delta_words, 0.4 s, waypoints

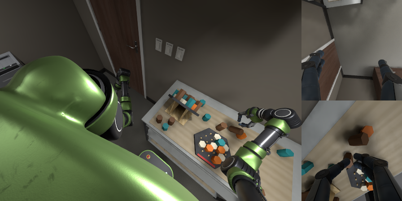R 621 675 260, 1 100 -1, 25 -1 -97, 7, tips 0 -12 145, 12 12 146, -12 12 146. L -265 762 594, -6 97 23, -75 11 -66, 126, tips 0 75 145, 12 -74 147, -12 -74 147. Base. Camera 849, 0 84 54, 100 0 0

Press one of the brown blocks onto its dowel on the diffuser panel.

R right 2 away 2 ccw 1 close 5t500500500i500498500m500498500 L right 0 tipaway 0 B500500500
